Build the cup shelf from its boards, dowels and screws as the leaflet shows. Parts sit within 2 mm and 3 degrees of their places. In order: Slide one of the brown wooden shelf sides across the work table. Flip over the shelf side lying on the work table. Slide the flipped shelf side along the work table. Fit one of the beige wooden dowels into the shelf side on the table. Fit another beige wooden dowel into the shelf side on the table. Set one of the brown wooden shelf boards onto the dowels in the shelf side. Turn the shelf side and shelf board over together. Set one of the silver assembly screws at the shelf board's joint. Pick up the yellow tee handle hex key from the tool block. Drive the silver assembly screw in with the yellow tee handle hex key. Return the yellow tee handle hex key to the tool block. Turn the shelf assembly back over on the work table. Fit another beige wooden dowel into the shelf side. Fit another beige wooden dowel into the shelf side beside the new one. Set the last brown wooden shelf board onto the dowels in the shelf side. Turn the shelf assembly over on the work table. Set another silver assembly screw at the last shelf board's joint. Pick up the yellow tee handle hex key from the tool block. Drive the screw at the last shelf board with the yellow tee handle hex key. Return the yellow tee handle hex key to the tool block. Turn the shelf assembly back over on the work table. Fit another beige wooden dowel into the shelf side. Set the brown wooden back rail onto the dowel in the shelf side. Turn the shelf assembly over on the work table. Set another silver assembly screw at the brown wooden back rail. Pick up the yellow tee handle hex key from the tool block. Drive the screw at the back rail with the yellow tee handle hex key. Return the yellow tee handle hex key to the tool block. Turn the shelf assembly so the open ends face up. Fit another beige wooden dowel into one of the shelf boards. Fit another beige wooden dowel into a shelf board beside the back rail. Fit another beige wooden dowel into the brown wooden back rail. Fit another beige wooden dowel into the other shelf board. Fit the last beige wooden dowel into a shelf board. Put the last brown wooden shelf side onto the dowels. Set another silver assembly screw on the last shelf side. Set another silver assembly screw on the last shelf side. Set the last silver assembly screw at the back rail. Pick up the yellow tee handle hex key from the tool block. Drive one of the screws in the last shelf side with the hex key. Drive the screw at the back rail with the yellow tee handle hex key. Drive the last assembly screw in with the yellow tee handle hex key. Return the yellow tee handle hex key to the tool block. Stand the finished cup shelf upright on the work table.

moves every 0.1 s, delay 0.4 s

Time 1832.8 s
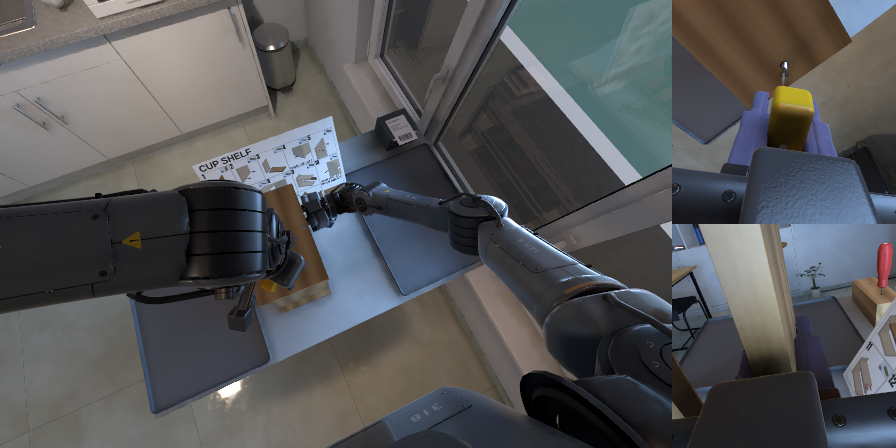C571 R462688319407499463463500593020e567629299 L477635278500600500589500454026e415533254

L501505500501551500500
L501505500501551500500e506493499
L500505500501551499500
L500505500501551499500e505493499
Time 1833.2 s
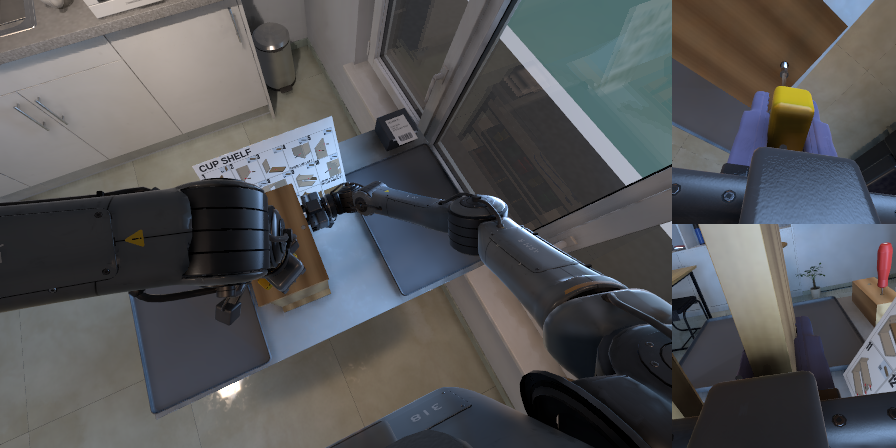C571 R462688319407499463463500593020e567629299 L477635278500600499571499430026e416531254

L501505500501551499500
L501505499501551500500e507493499
L501505499501551500500
L500505499501551499500e506493499
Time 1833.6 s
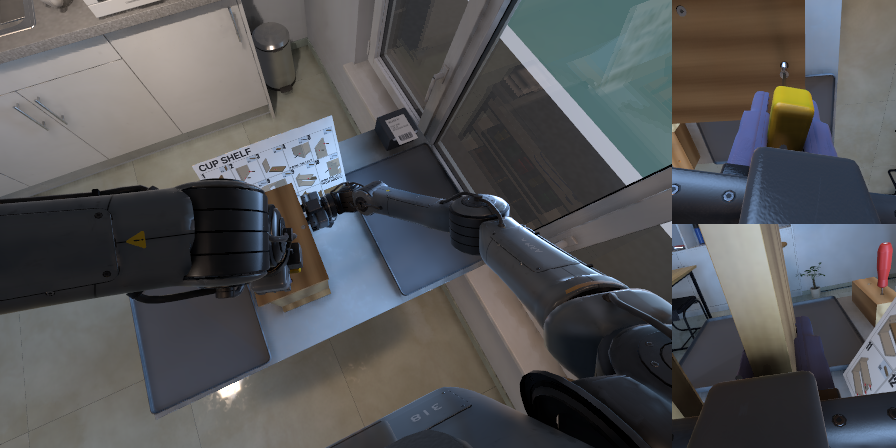C571 R462688319407499463463500593020e567629299 L477635278500600499503499400026e418527253

L500506499501551499500
L501506499501551499500e507494499
L501506500500552499500
L501506500500552499500
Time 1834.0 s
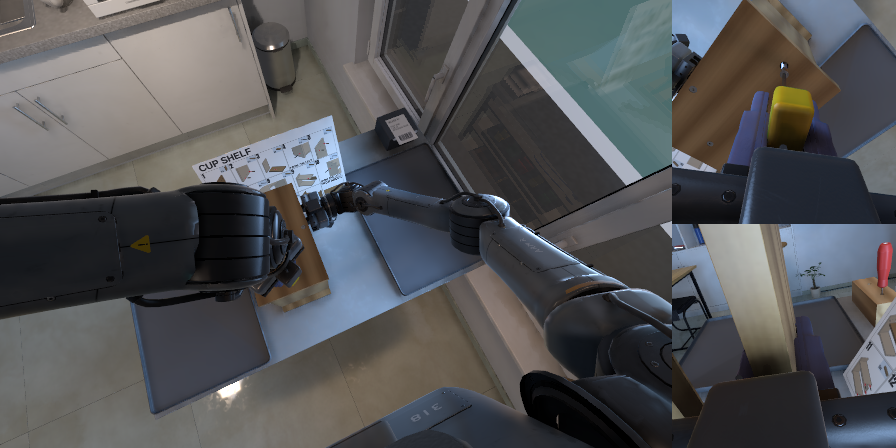C571 R462688319407499463463500593020e567629299 L477635278499600499433498425026e421523252

L501506499501551499500e508493499
L501506499501551499500
L501506500500551499500
L501506500500551499500e507495499
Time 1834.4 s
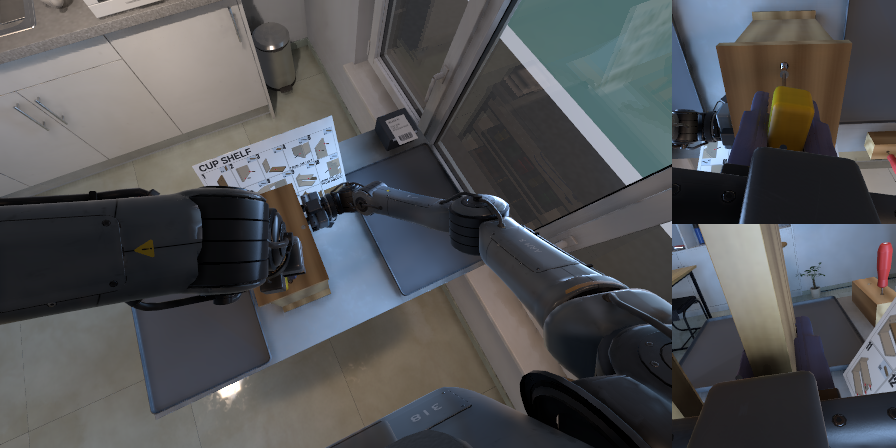C571 R462688319407499463463500593020e567629299 L477635277499600499400499493026e424520251

L501506499501551498500
L501506499501552498500e508494499
L501506500500552499500
L501506500500551499500
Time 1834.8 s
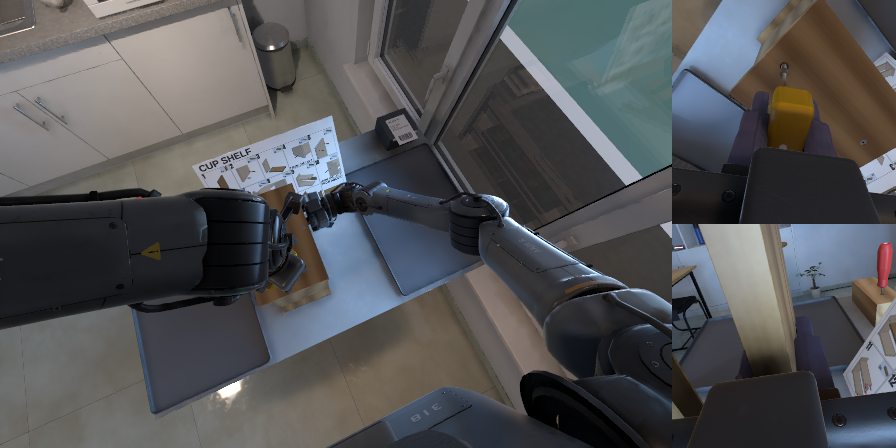C571 R462688319407499463463500593020e567629299 L477635277498600499423499563026e428516250

L501506499500551499500e510495499
L501506499500552499500
L500506499500551499500
L500506499500551499500e511495499
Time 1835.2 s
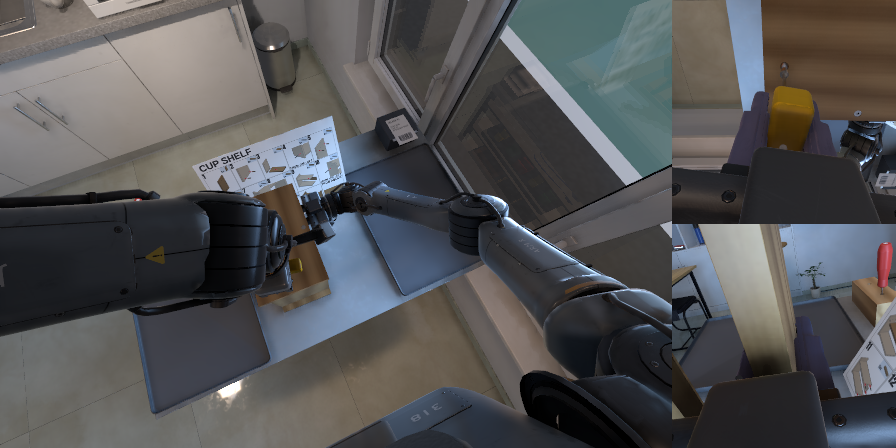C571 R462688319407499463463500593020e567629299 L477635277499600500488500599026e432512249

L501506499500548499500
L501506499500530500500
L501506499500512500500
hold
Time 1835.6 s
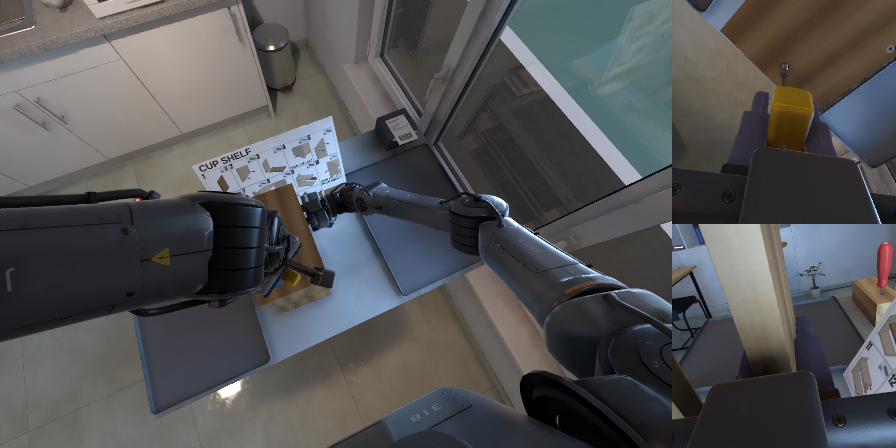C571 R462688319407499463463500593020e567629299 L477635277499600500560501580026e435509247

hold
L500502499500500499500
L500499499500499500500
L500496499500499500500
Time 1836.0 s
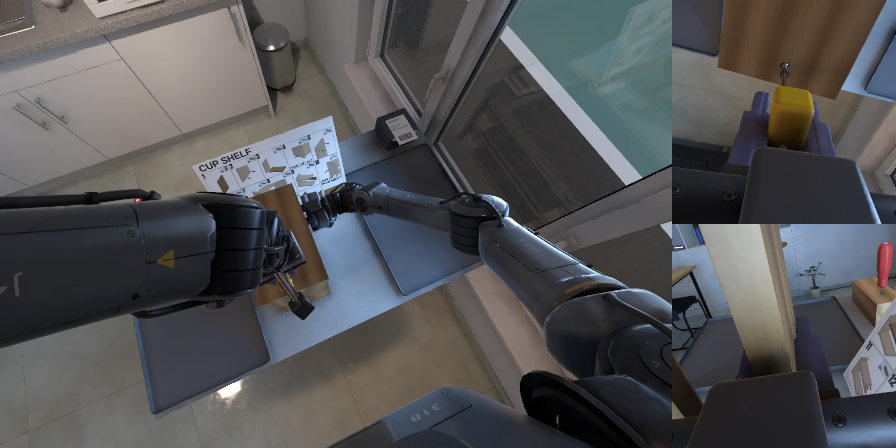C571 R462688319407499463463500593020e567629299 L477635278499600500589501546026e439507246

L500494499500496500500
L500496499500477500500
L500499500500457500500e492504502
L500500500500449500500
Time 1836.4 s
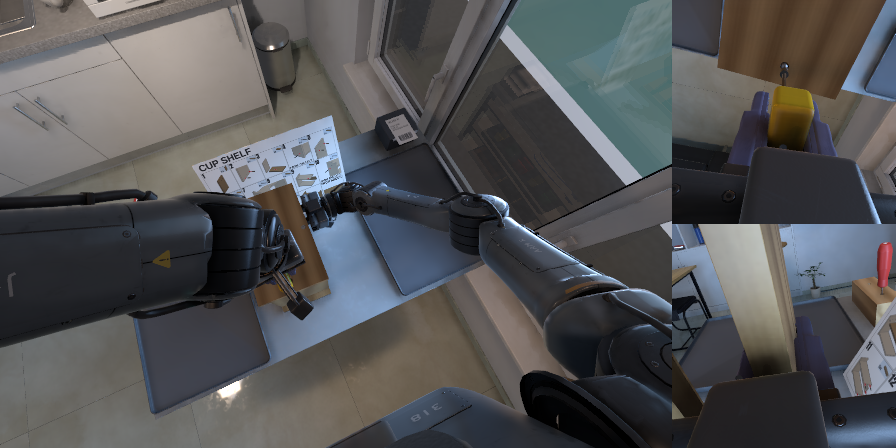C571 R462688319407499463463500593020e567629299 L476635278500600500589500547026e438507246

L500500500500448500500
L501500500501447500500e490508503
L501501500500447500500
L501500500500448500500
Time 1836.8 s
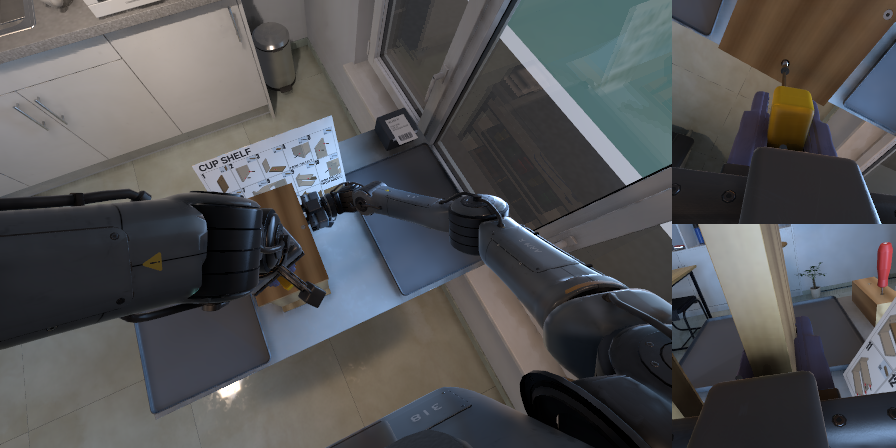C571 R462688319407499463463500593020e567629299 L476634277500600500567500574026e436507246

L500500500500447500500e492507504
L501500499500447500500
L501500500500447500500
L500500500500447501500e493509503
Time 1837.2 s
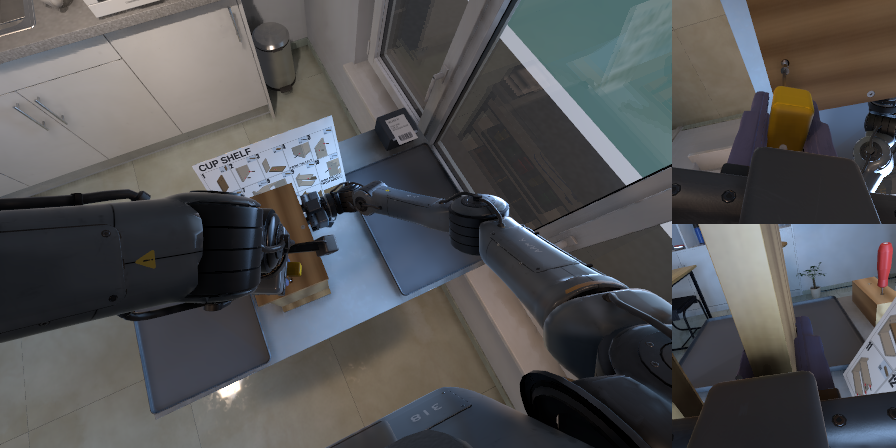C571 R462688319407499463463500593020e567629299 L477634277500600500492500600026e431511247

L500500500500447501500
L501500500500447500500e493508503
L500500500500447500500
L500500500500448500500
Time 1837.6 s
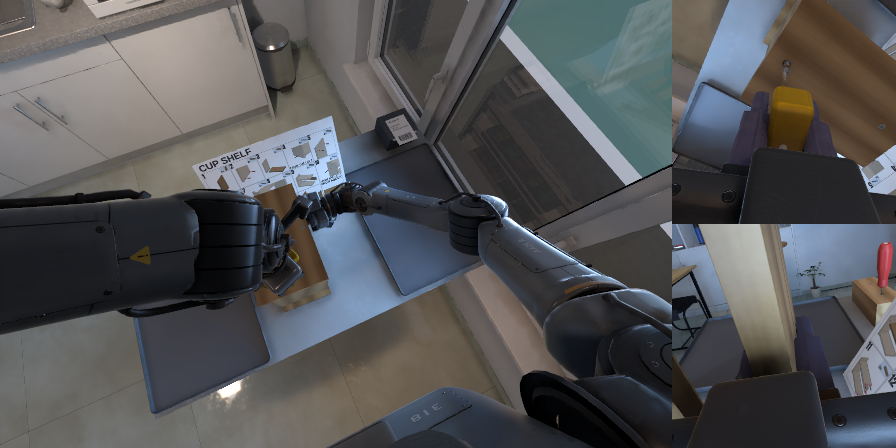C571 R462688319407499463463500593020e567629299 L477634277500600500422500562026e426515249

L500500500500447500500e494508503
L500500501500447501500
L500500500500447501500
L500500500500447500500e494509502
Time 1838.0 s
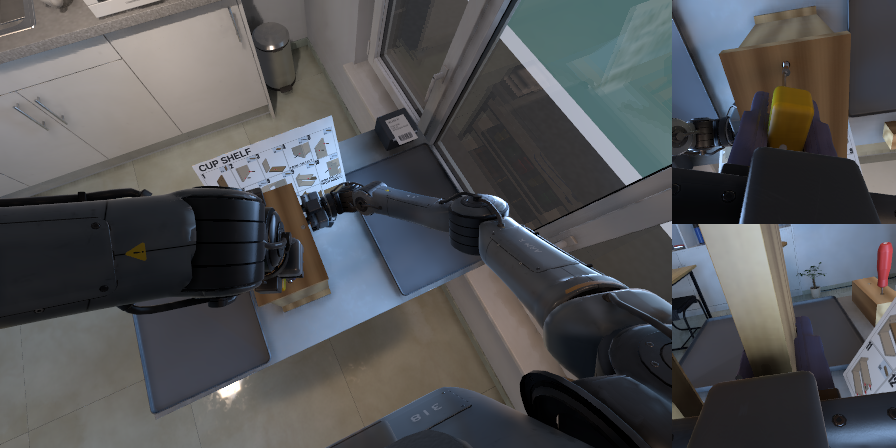C571 R462688319407499463463500593020e567629299 L477634277500600500401500486026e423519250

L499500500500447500500
L500500500500448500500e494508502
L500500500500447500500
L499500500500447500500e495508502
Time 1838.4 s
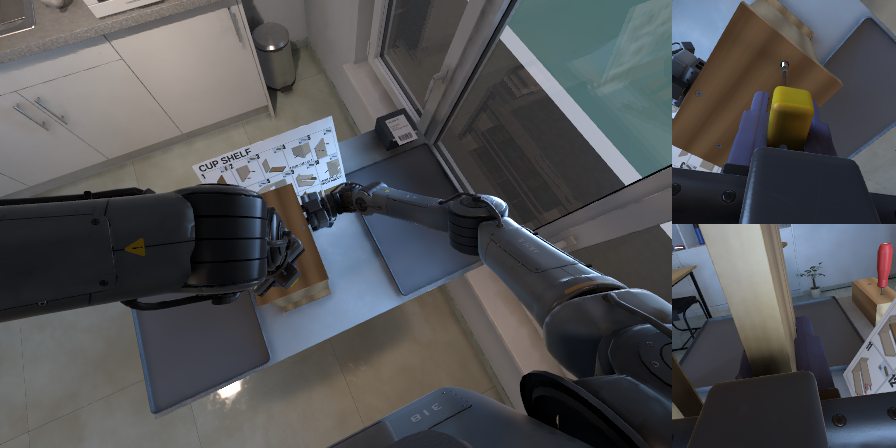C571 R462688319407499463463500593020e567629299 L477634277500600499443499418026e420523252

L499500500500447500500
L500500501500447500500
L500500501500451500500e497508502
L500500500500470500500
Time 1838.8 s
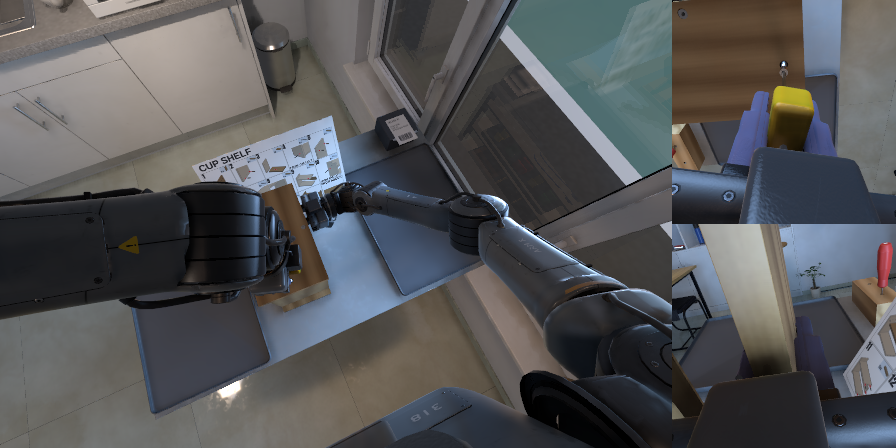C571 R462688319407499463463500593020e567629299 L477634277500600500521500402026e417527253

L500500500500490500500
hold
hold
hold
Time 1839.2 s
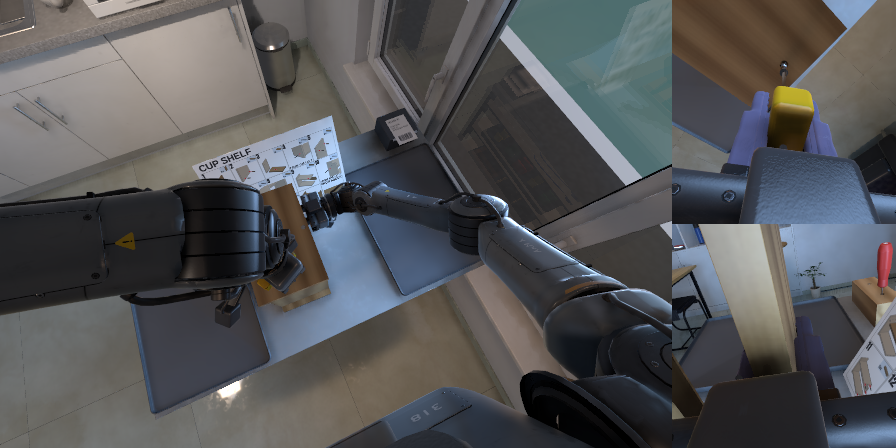C571 R462688319407499463463500593020e567629299 L477634278500600500584500446026e415531254

hold
hold
L500500500500501500500
L500500499500502500500
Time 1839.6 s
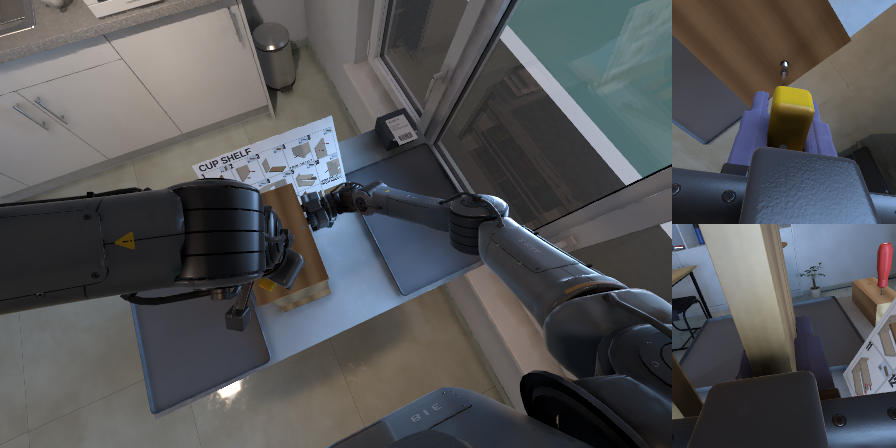C571 R462688319407499463463500593020e567629299 L477634278500600500589500454026e415531254

L500502499
L500503500
L500503500
L499502500
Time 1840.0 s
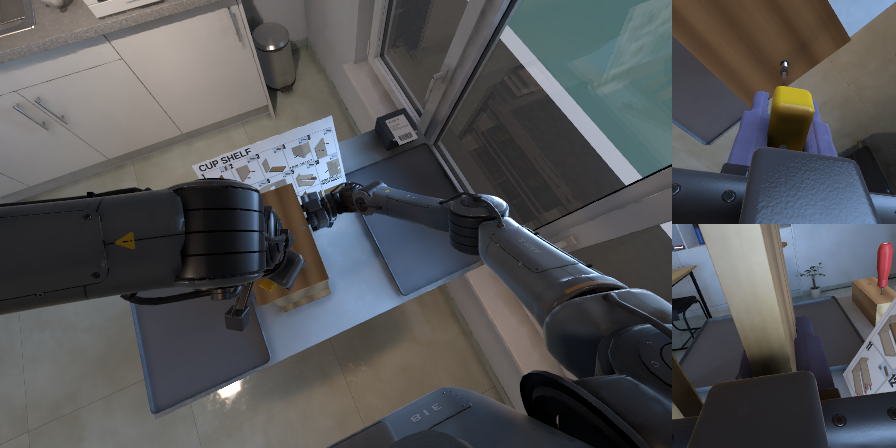C571 R462688319407499463463500593020e567629299 L477634278500600500588500453026e415531254

L499503500
L500503500
L500502500
hold
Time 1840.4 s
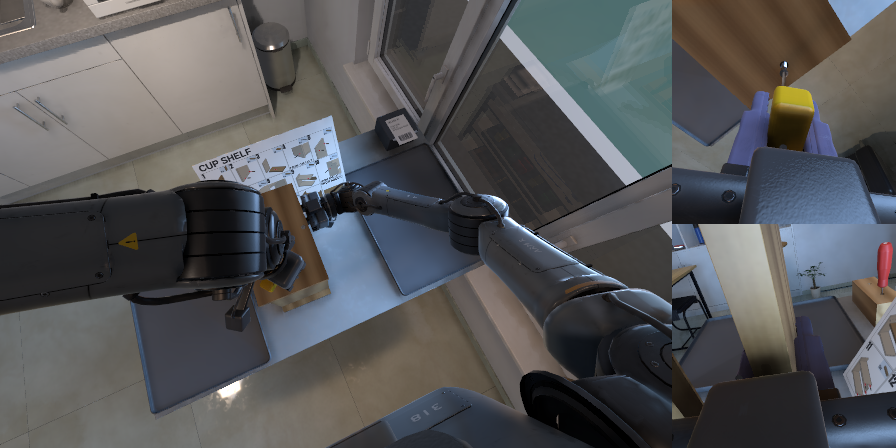C571 R462688319407499463463500593020e567629299 L477635278500600500588500452026e415532254

hold
L500504500
L500506500500504500500
L500506499500523500500
L500506499500543500500e506495500
L500506499501552500500
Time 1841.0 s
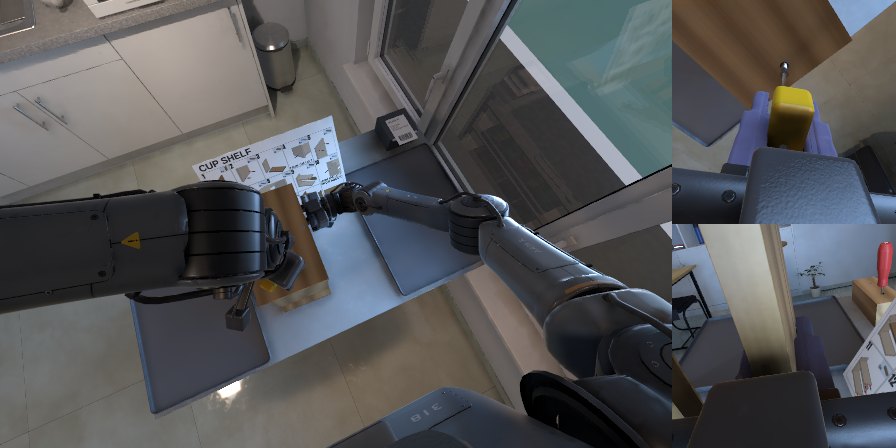C571 R462688319407499463463500593020e567629299 L477636278500600500588500452026e415532254

L500506499501554500500e507493500
L500506499500555500500
L500506499500555500500e508493501
L500506499501555500500
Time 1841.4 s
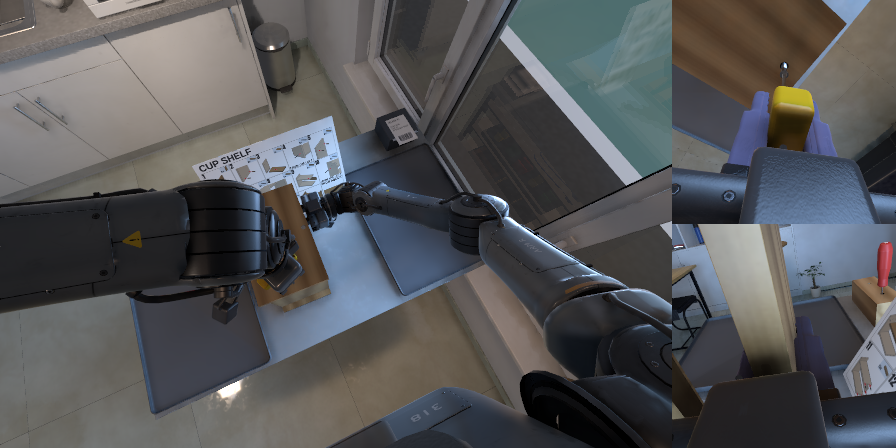C571 R462688319407499463463500593020e567629299 L477636278500600499568499426026e416531254

L500506499501555500500e508493500
L501507499501555500500
L501507499501555500500e509493500
L500507499500555500500
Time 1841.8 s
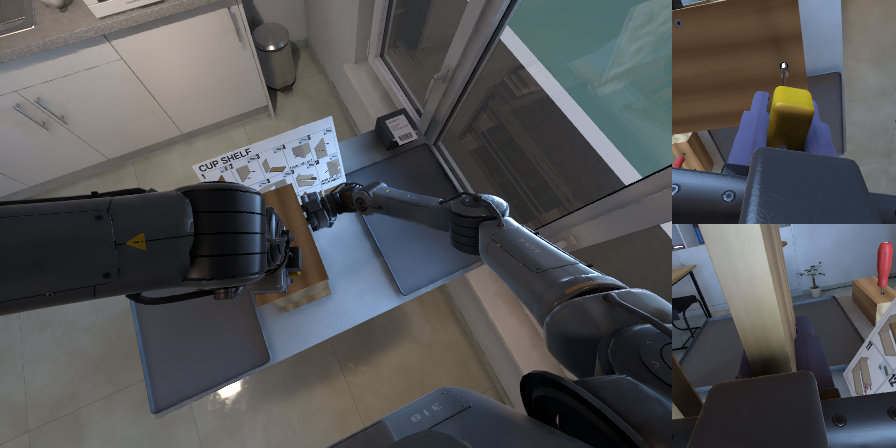C571 R462688319407499463463500593020e567629299 L477636278500600499493499400026e418527253

L500507499500555499500e508494499
L501507499501555499500
L501507499501555499500
L501507499500555499500e510494500
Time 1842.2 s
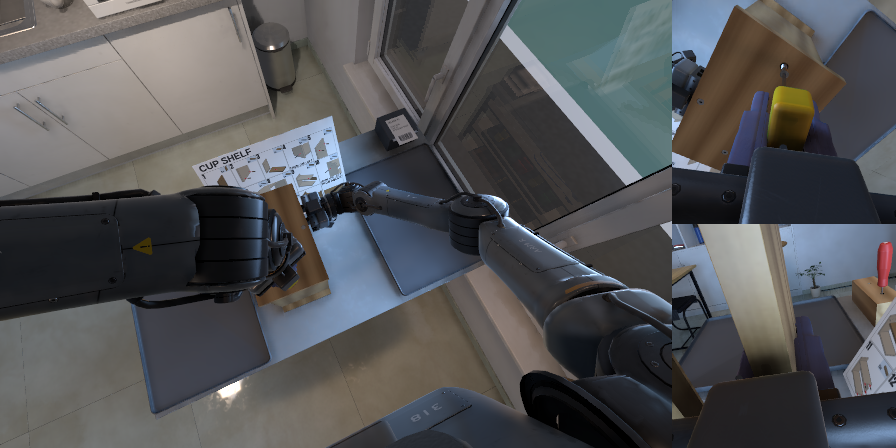C571 R462688319407499463463500593020e567629299 L477636277499600499422499437026e422523252

L501507499500555499500
L501507499501555499500
L500507499501555499500e509494500
L500507499500555499500
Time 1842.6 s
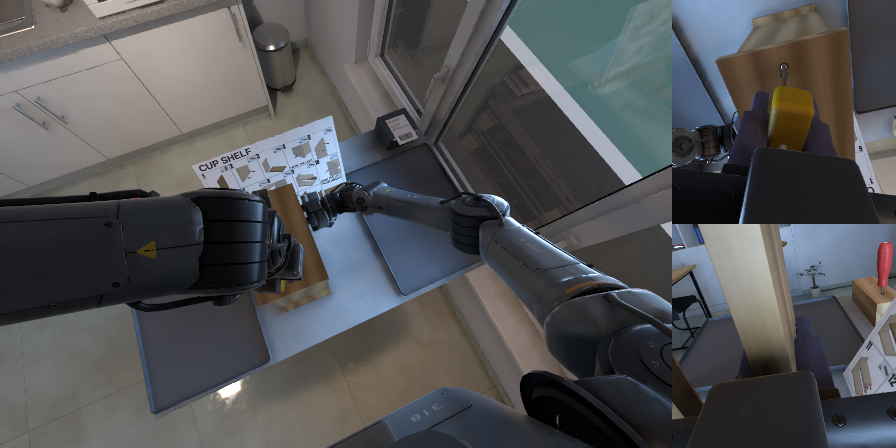C571 R462688319407499463463500593020e567629299 L477636277499600499401499514026e425519251

L501507499500555499500
L501507499500556500500e513495500
L500507499500556500500
L500507499500555499500e512495500
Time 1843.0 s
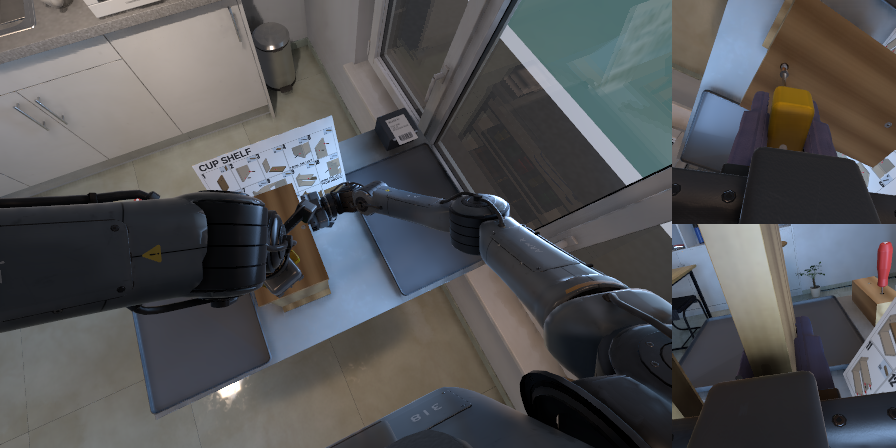C571 R462688319407499463463500593020e567628299 L477636277499600500442500582026e429514249

L500507499500555499500
L500507499500555500500
L500508499500551500500e515497501
L500507499500532500500
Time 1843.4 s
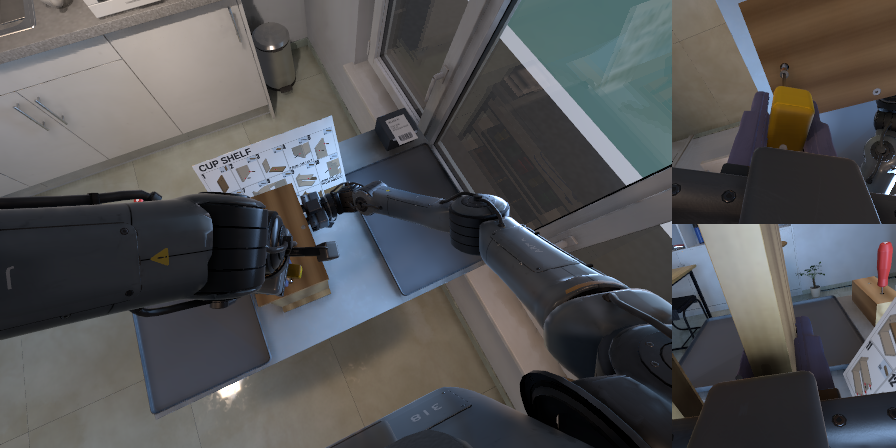C571 R462688319407499463463500593020e567629299 L477636277499600500521500598026e434511248

L500507499500512500500
L500507499500504500500
hold
hold
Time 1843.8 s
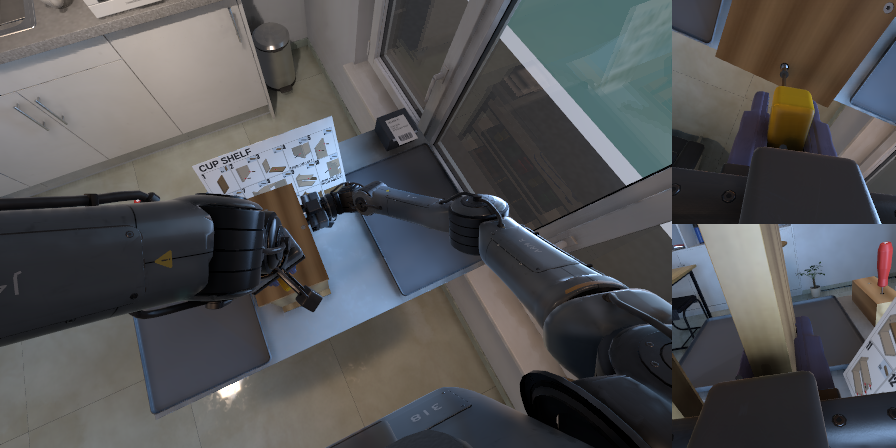C571 R462688319407499463463500593020e567629299 L476636277500600500584500554026e438508246

L500504499500500500500
L500500499500499500500
L500497499
L500495500500496500500
L500496499500477500500
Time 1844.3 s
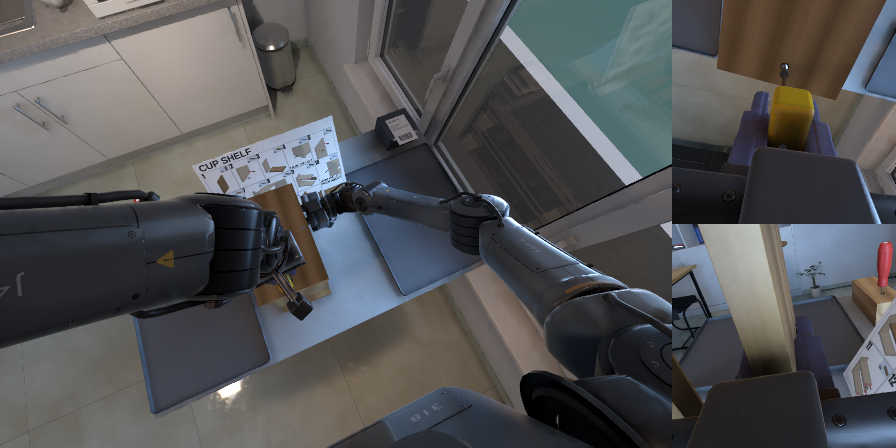C571 R462688319407499463463500593020e567629299 L476636278500600500589500546026e439507246

L500498499500457500500
L501500499500449500500e491506503
L501500500500448500500
L500500500500448500500
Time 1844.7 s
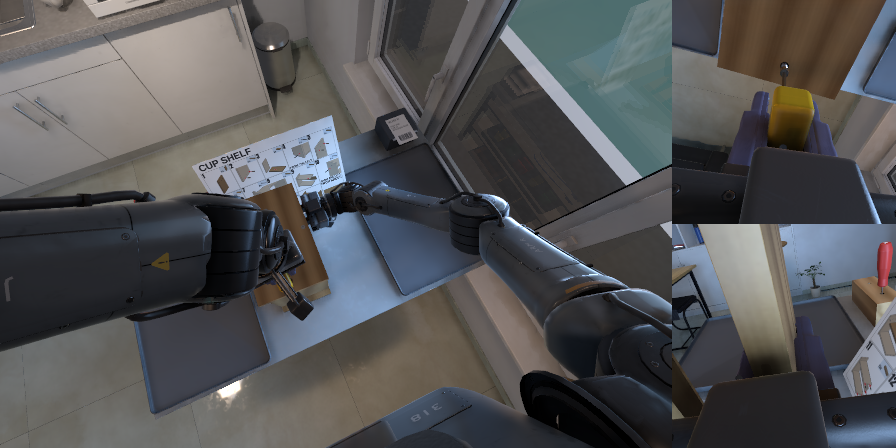C571 R462688319407499463463500593020e567628299 L476635277500600500587500549026e439506245

L500500500500447500500e490508504
L501500499500447500500
L501500500500447500500
L500501500500447500500e492508504
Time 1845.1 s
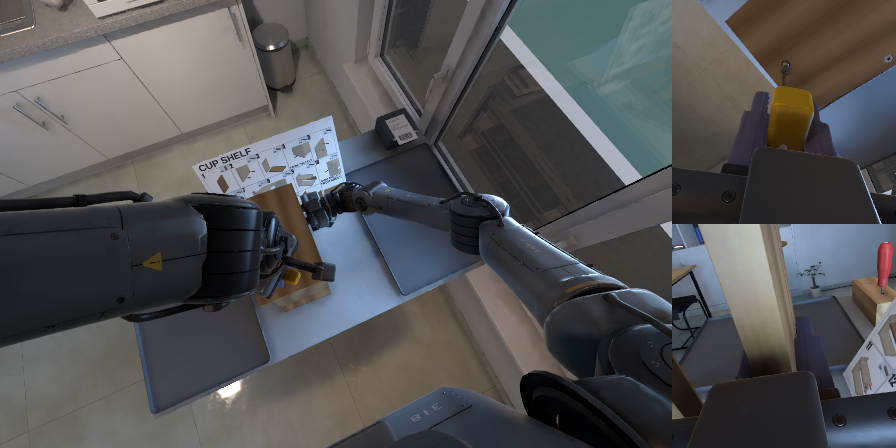C571 R462688319407499463463500593020e567628299 L477634277500600500533500594026e434509246

L500500500500447501500
L500500500500447501500
L501500501500447500500e492509503
L501500501500447500500
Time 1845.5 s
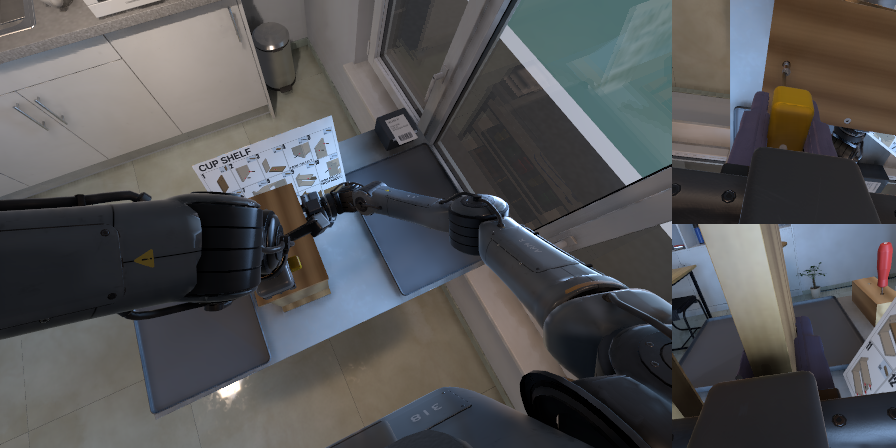C571 R462688319407499463463500593020e567629299 L477634277500600500453500588026e429513248

L500501500500448500500e493509503
L500501500500448500500
L501500500500447500500
L500500500500447501500e495508503
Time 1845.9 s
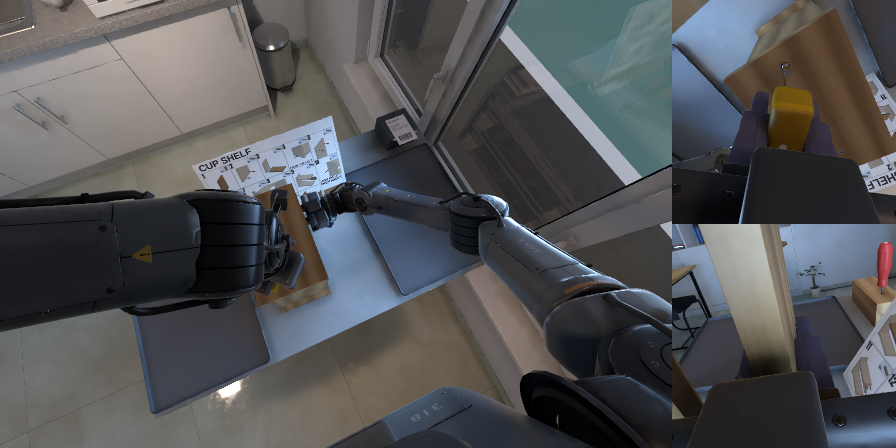C571 R462688319407499463463500593020e567629299 L477635277500600500403500526026e426517250

L499500501500447501500
L499500501500447500500e494508502
L500500500500447500500
L500500500500447500500
